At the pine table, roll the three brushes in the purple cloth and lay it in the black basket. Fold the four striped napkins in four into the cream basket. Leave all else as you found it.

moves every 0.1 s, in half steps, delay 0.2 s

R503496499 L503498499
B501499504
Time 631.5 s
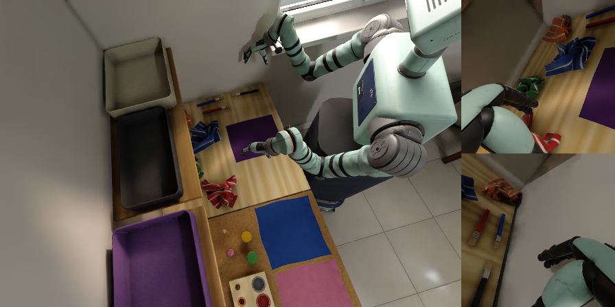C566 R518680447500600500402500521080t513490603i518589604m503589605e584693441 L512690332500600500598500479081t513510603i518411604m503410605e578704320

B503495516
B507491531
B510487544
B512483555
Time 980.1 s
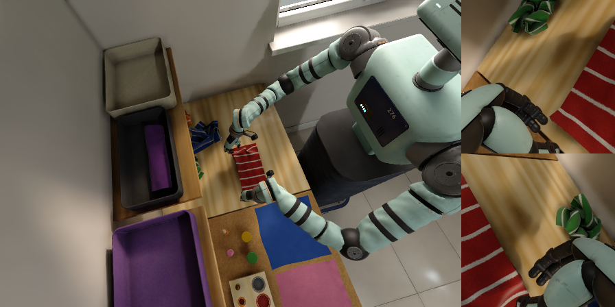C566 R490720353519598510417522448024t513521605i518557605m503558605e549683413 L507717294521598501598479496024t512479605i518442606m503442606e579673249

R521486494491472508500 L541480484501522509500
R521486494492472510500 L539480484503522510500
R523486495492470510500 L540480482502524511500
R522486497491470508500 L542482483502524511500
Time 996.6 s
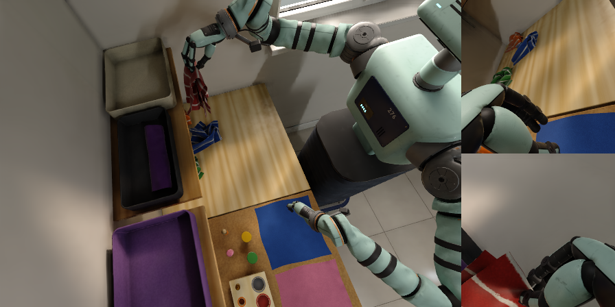C566 R466595355448582478424443468000t513527604i519539604m503540606e524624423 L548700276500600500575500434024t512479605i518442606m503442606e621653214

R461472514497514509500
R461488510498508506500
R461494508499504504500
R461494510499504504500
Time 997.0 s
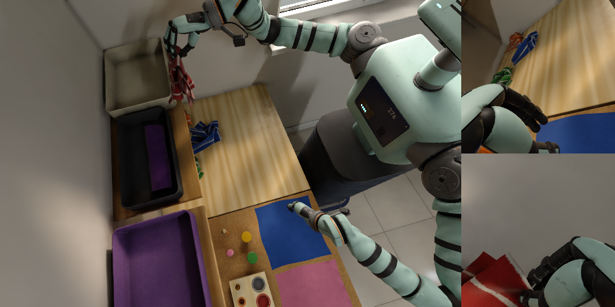C566 R456589358440578483425438478000t513527604i519539604m503540606e523620419 L548700276500600500575500434024t512479605i518442606m503442606e621653214

R461494510
R461494508499504504500
R463494509
R466492507501504504500
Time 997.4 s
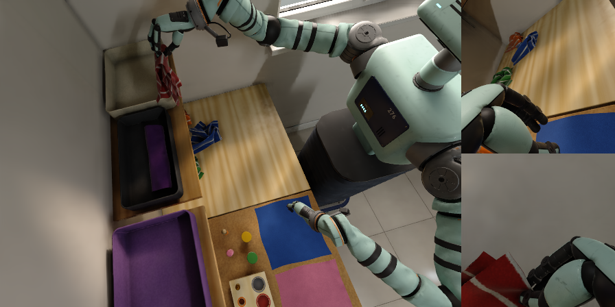C566 R447588360439578483425437480000t513527604i519539604m503540606e523619416 L548700276500600500575500434024t512479605i518442606m503442606e621653214

R481494506
hold
hold
hold
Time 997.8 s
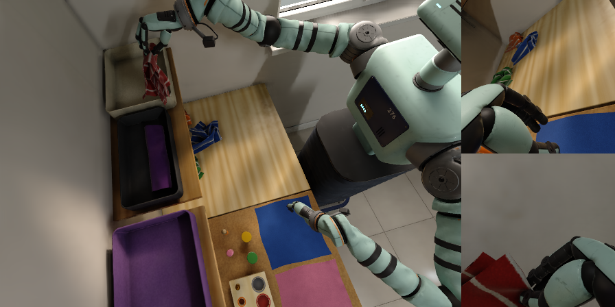C566 R440587361437576485426435482000t513527604i519539604m503540606e522617413 L548700276500600501575500434024t512479605i518442606m503442606e621653214

hold
R502498501
hold
hold
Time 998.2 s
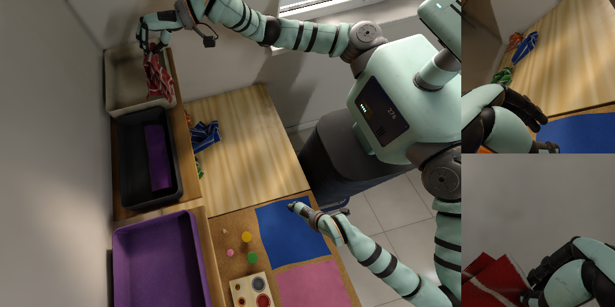C566 R441587361437576485426435482000t513527604i519539604m503540606e522617413 L548700276500600500575500434024t512479605i518442606m503442606e621653214

hold
hold
hold
hold
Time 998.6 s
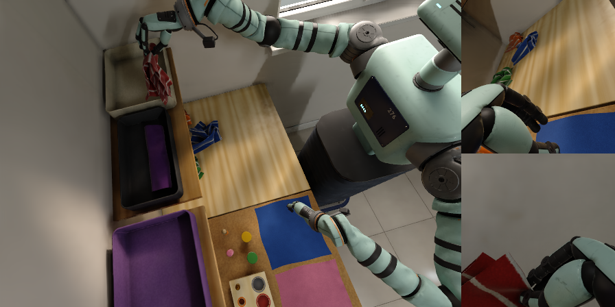C566 R440587361437576485426435482000t513527604i519539604m503540606e522617413 L548700276500600501575500434024t512479605i518442606m503442606e621653214

hold
hold
hold
hold
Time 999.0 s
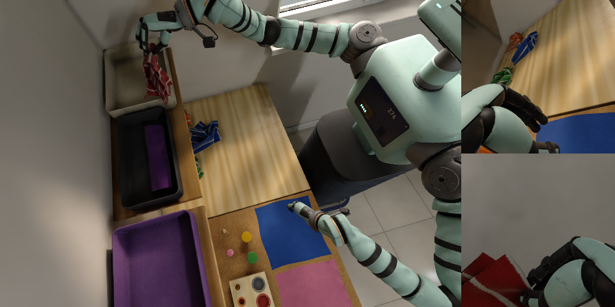C566 R440587361437576485426435482000t513527604i519539604m503540606e522617413 L548700276500600501575500434024t512479605i518442606m503442606e621653214

hold
hold
hold
hold
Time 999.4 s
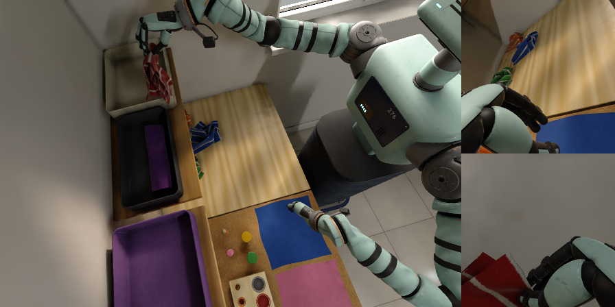C566 R440587361437576485426435482000t513527604i519539604m503540606e522617413 L548700276500600501575500434024t512479605i518442606m503442606e621653214

hold
hold
hold
hold
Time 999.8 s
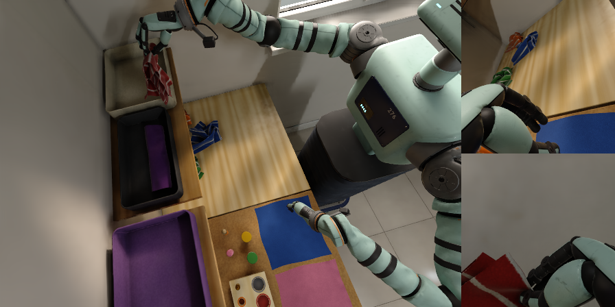C566 R440587361437576485426435482000t513527604i519539604m503540606e522617413 L548700276500600501575500434024t512479605i518442606m503442606e621653214

hold
hold
R503496503
R503496505 B500500501
R504496508500502500500 B500499503
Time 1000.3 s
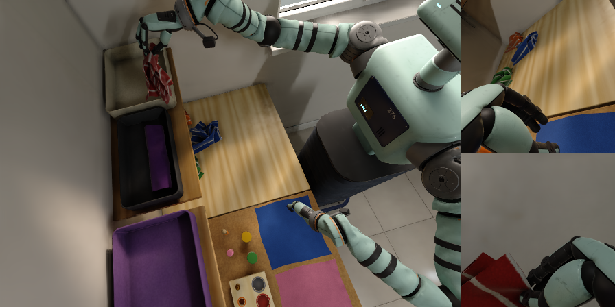C566 R440587361437576485426435482000t513527604i519539604m503540606e522617413 L548700276500600501575500434024t512479605i518442606m503442606e621653214

R504498512 B500499505
R503498516500502500500 B499499506
R503496516 B499498506
R504496518500504500500 B499498508
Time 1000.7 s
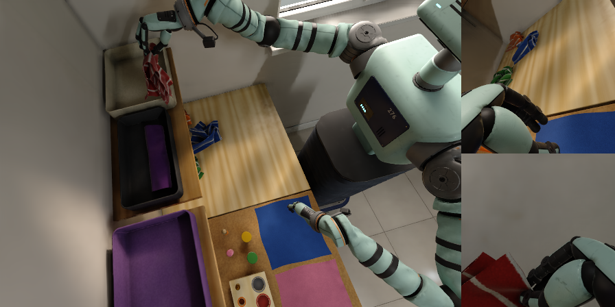C566 R440587361437576485426435482000t513527604i519539604m503540606e522617413 L549700276500600501576500435024t512479605i518442606m503442606e622653214

R505498523498506499500 B499498509
R505498523 B499497510
R504496525500504500500 B499497512
R504496531500506500500 B499497513
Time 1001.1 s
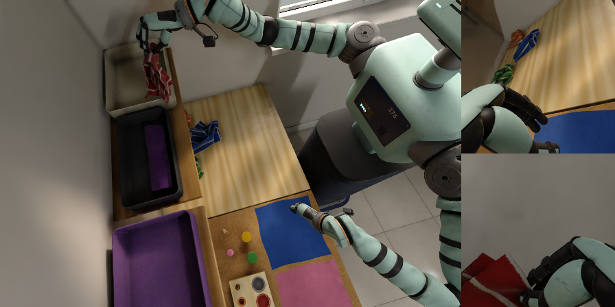C566 R441587361437576485426435483000t513527604i519539604m503540606e521618414 L551700275500600501577500436024t512479605i518442606m503442606e626653215

R506496532500506500500 B499497514
R506498532500506500500 B499496515
R506498534500506500500 B499496516
R506496538500508500500 B499496517
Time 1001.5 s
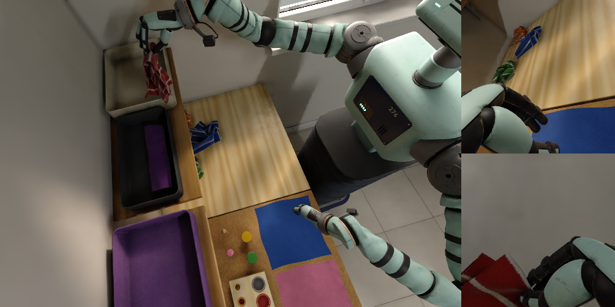C566 R441587361437576485426435482000t513527604i519539604m503540606e519618415 L554700274500600501580500440024t512479605i518442606m503442606e631653217

R506496538500508500500 B498496518
R505498540500508500500 B498495519
R509496541500508500500 B499495520
R506496544500508500500 B499495520
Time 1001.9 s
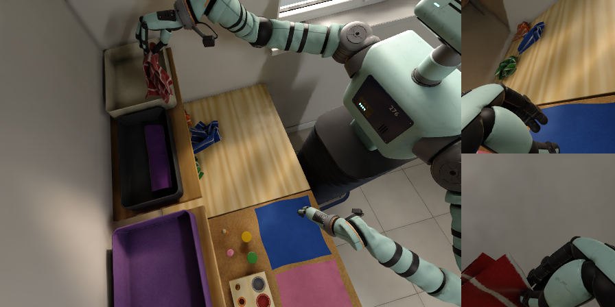C566 R440587361437576485426435483000t513527604i519539604m503540606e516619416 L558700272500600501583500444024t512479605i518442606m503442606e638653220

R504498544500508500500 B498495521
R505498546500510500500 B498495522
R509496547500510500500 B498495522
R509496547500510500500 B498494523
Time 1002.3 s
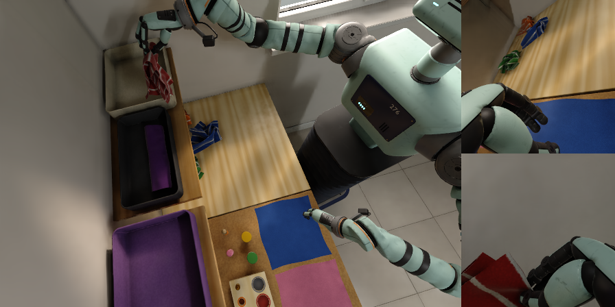C566 R440587362437576485426435483000t513527604i519539604m503540606e513620417 L563700270500600501586500450024t512479605i518442606m503442606e646653223

R509498547501510498500 B498494524
R506498551501510498500 B498494524
R506496551500510500500 B498494523
R506498551500510500500 B498494524
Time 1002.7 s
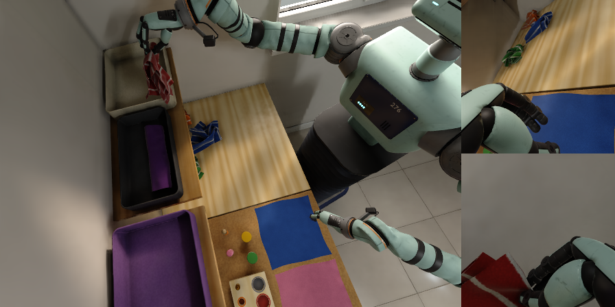C566 R441587362437576485426436483000t513527604i519539604m503540606e510621418 L569700269500600501590500456024t512479605i518442606m503442606e655653228

R509496549500510500500 B498494524
R509496549500510500500 B498494524
R508496551500510500500 B498495524
R508498551500510500500 B498495525
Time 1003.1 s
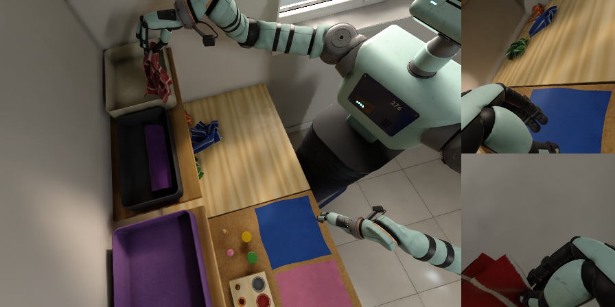C566 R441587362437576485426435483000t513527604i519539604m503540606e506622419 L575700268500600501593500463024t512479605i518442606m503442606e663653233

R509498547502510501500 B498494524
R507496549503510499500 B498494524
R506496551501510498500 B498494524
R507498549500510500500 B498494523
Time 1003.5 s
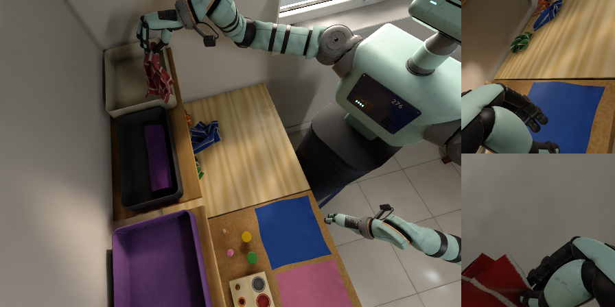C566 R441587362437576485426435482000t513527604i519539604m503540606e503622420 L581700267500600501595500470024t512479605i518442606m503442606e672653239

R507496547500510500500 B498494523
R507496547500510500500 B499495522
R508498545500510500500 B499495522
R507498542500508500500 B498495521
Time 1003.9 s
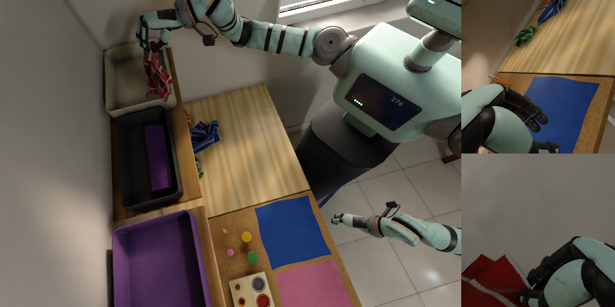C566 R440587362437576485426435483000t513527604i519539604m503540606e500622421 L587700267500600500597500477024t512479605i518442606m503442606e680653246

R507496542500508500500 B498495520
R509496543500508500500 B498495520
R507496541501508498500e511492529 B498495519
R507496536501508498500e511492529 B499496518
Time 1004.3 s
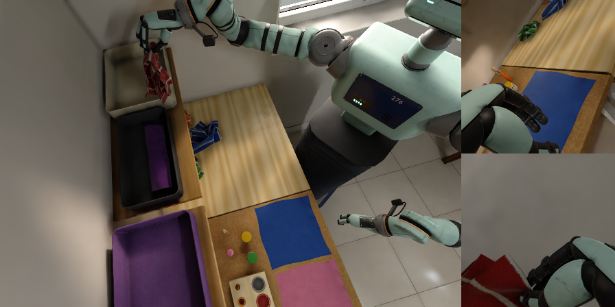C566 R441587362437576485426435483000t513527604i519539604m503540606e497622423 L592700267500600500599500483024t512479605i518442606m503442606e686653252

R506498534500508500500 B499496517
R504498531500508500500 B499496516
R504496531500506500500 B499496515
R507496530500506500500 B499497514
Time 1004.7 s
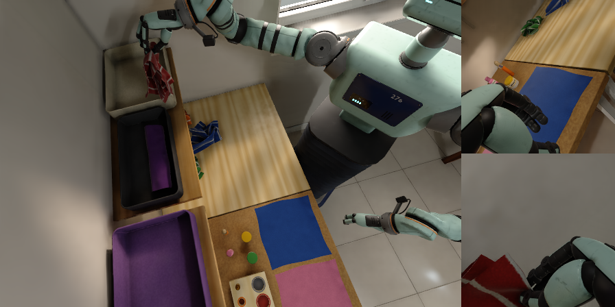C566 R440588362437576485426435483000t513527604i519539604m503540606e495621424 L597700268500600500599500489024t512479605i518442606m503442606e692653258

R507496530500506500500 B499497513
R506496525 B499497512
R506496521502504501500 B499497511
R504496520502506501500 B499498509
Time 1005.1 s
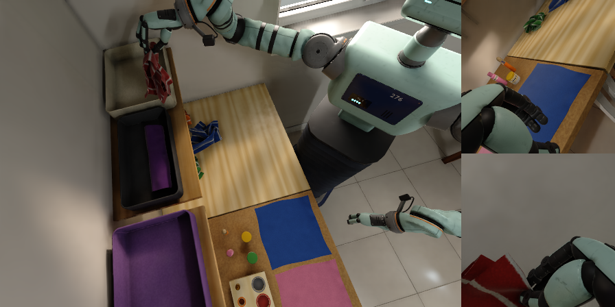C566 R440587362437576485426435483000t513527604i519539604m503540606e494621424 L600700268500600500600500493024t512479605i518442606m503442606e695653263

R502498518 B499498508
R504498514500502500500 B499498507
R504496512500502500500 B499499505
R505496510500502500500 B500499504
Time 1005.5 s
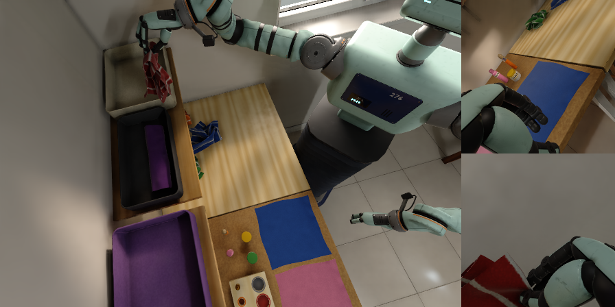C566 R440587362437576485426435482000t513527604i519539604m503540606e492621424 L602700269500600500600500496024t512479605i518442606m503442606e698653266

R504496506500502500500 B500499503
R501498503
hold
hold
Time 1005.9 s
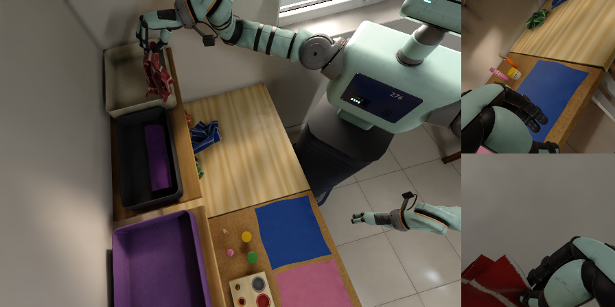C566 R440587362437576485426435483000t513527604i519539604m503540606e492622424 L603700269500600500600500497024t512479605i518442606m503442606e699653268

hold
hold
hold
hold
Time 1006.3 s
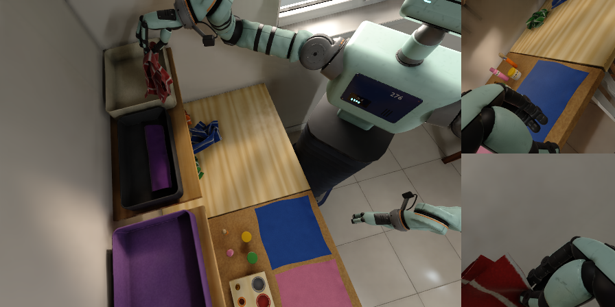C566 R440587362437576485426435483000t513527604i519539604m503540606e492622424 L603700269500600500600500497024t512479605i518442606m503442606e699653268

hold
hold
hold
hold
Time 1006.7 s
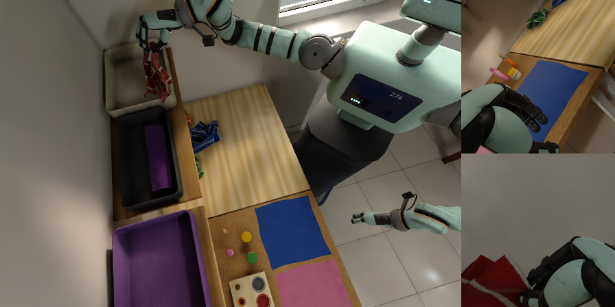C566 R440587362437576485426435483000t513527604i519539604m503540606e492622424 L603700269500600500600500497024t512479605i518442606m503442606e699653268

hold
hold
hold
hold
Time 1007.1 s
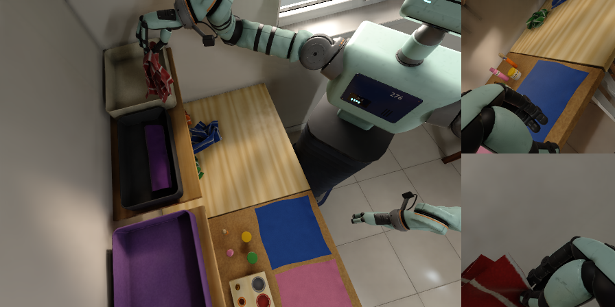C566 R440587362437576485426435483000t513527604i519539604m503540606e492622424 L603700269500600500600500497024t512479605i518442606m503442606e699653268

hold
hold
hold
hold
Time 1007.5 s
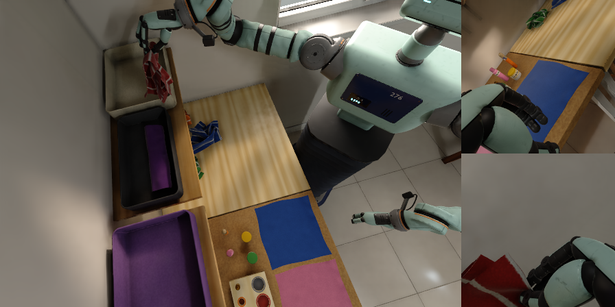C566 R440587362437576485426435483000t513527604i519539604m503540606e492622424 L603700269500600500600500497024t512479605i518442606m503442606e699653268

hold
R486498516
R470498532
R464498538
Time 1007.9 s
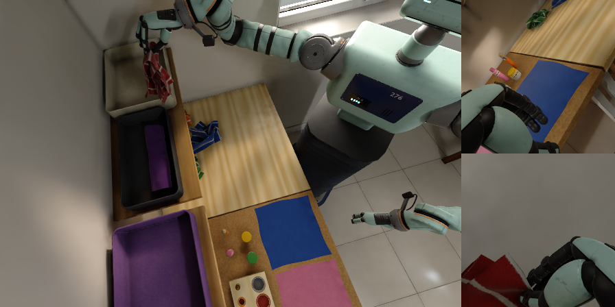C566 R440587363437576486426435482000t513527604i519539604m503540606e492622424 L603700269500600500600500497024t512479605i518442606m503442606e699653268

R462498538
R462500538
R464498536
R467498535
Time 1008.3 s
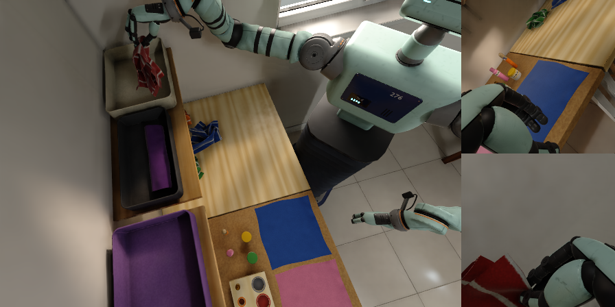C566 R431588371437576485426436482000t513527604i519539604m503540606e492626425 L603700269500600500600500497024t512479605i518442606m503442606e699653268

R466498537
R464498536
R464498536500502500500
R464498536
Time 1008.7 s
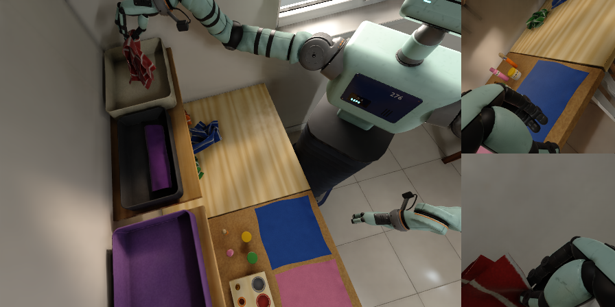C566 R423588379437576485426436482000t513527604i519539604m503540606e492628425 L603700269500600500600500497024t512479605i518442606m503442606e699653268

R465498535
R468502531
R471506530501502498500
R471508528
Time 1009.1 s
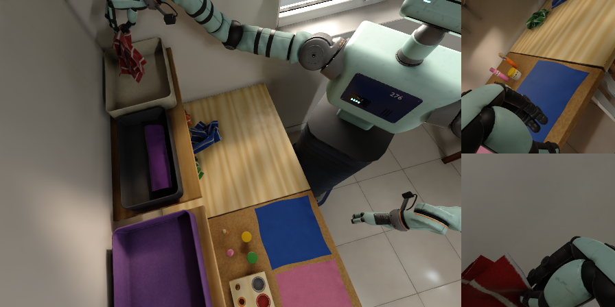C566 R414589386438577485425436483000t513527604i519539604m503540606e492628425 L603700269500600500600500497024t512479605i518442606m503442606e699653268

R472506526501500498500
R469506528501500498500
R471508528501500498500
R471508528501500496500
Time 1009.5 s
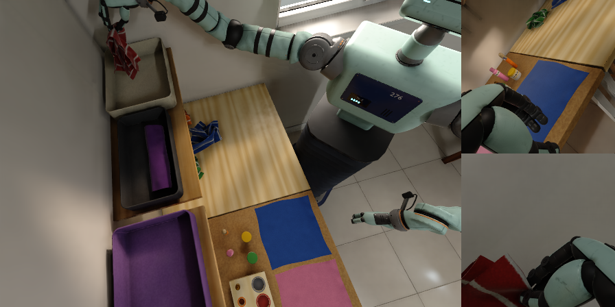C566 R407591392439578486424438483000t513527604i519539604m503540606e492627425 L603700269500600500600500497024t512479605i518442606m503442606e699653268

R471508528501502496500
R473508529501502498500
R474508527501500498500
R482512517501500498500
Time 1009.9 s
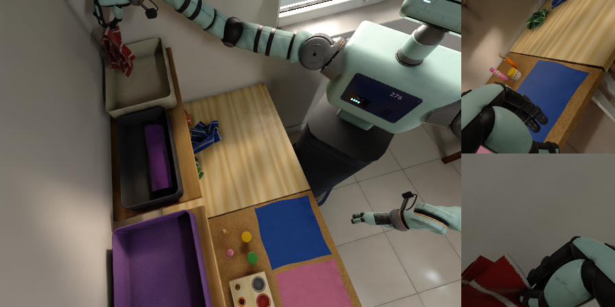C566 R399594399442580486422440482000t513527604i519539604m503540606e492624424 L603700269500600500600500497024t512479605i518442606m503442606e699653268

R492516506501502498500
R496518501501502496500
R498520499501500496500
R500520500
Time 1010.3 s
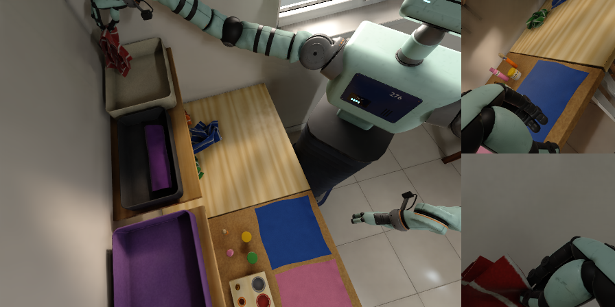C566 R395598401443581487420442482000t513527604i519539604m503540606e492623423 L603700269500600500600500497024t512479605i518442606m503442606e699653268

R499518502501500498500
R497518501501500496500
R498518499501500496500
R500508500
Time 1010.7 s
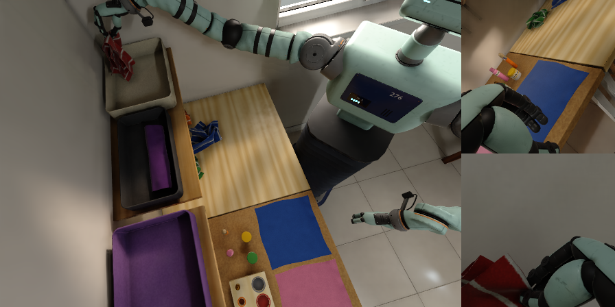C566 R394603402445583487419444482000t513527604i519539604m503540606e491625423 L603700269500600500600500497024t512479605i518442606m503442606e699653268

hold
hold
R504496499
hold
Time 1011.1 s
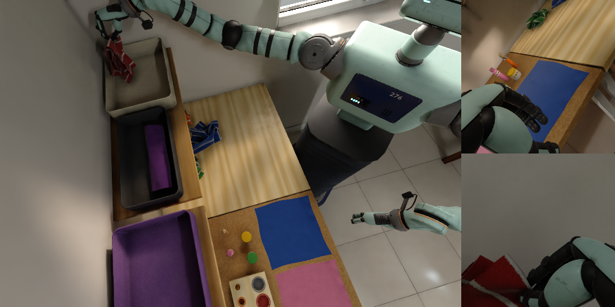C566 R393606401447584488418445482000t513527604i519539604m503540606e491626423 L603700269500600500600500497024t512479605i518442606m503442606e699653268

hold
R504496501
R500496500499500504500
R494496500497500508500
R490498499498500512500
R488498498497500514500
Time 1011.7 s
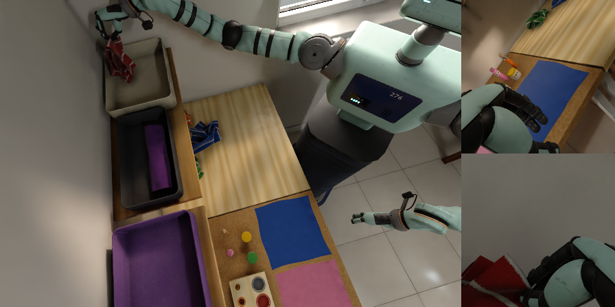C566 R393606401446583487419444482000t513527604i519539604m503540606e491626423 L603700269500600500600500497024t512479605i518442606m503442606e699653268

R486498497497500514500
R486498497497500514500
R487498500497500514500
R487498500496500513500
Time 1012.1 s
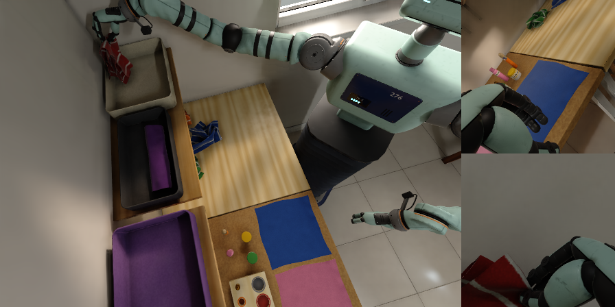C566 R389606401438577486425437483000t513527604i519539604m503540606e491629422 L603700269500600500600500497024t512479605i518442606m503442606e699653268

R492500499497500509500
R503506499
R508510501501500498500
R508510503501500496500
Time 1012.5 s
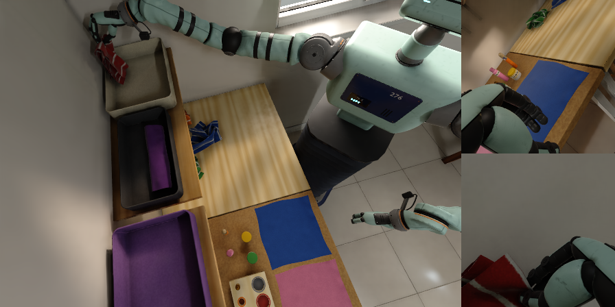C566 R386607400432571484430430484000t513527604i519539604m503540606e491631422 L603700269500600500600500497024t512479605i518442606m503442606e699653268

R508510501501500496500
R510510501501500496500
R510510501501500496500
R508510503500500494500
